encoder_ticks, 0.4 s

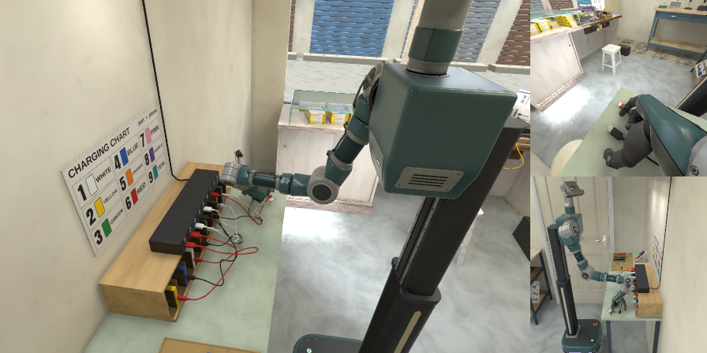R joints 16 3 11 71 -38 -108 166, 418 -380 20, 17 -51 -84, -98 -16 -10, 45, tips 15 5 122, 15 86 122, 6 43 74, -10 40 66, -22 39 59. Torso joints 904. Base. Camera 286 590 731, 8 -84 -54, -99 -12 3
2230,2080,2178,2857,1613,819,3941,45,15,5,122,15,86,122,6,43,74,-10,40,66,-22,39,59,904,0,0,2048

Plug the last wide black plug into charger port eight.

2258,2084,2176,2763,1602,833,3960,23,16,19,107,17,73,108,6,44,74,-10,40,66,-22,39,60,905,0,0,2048
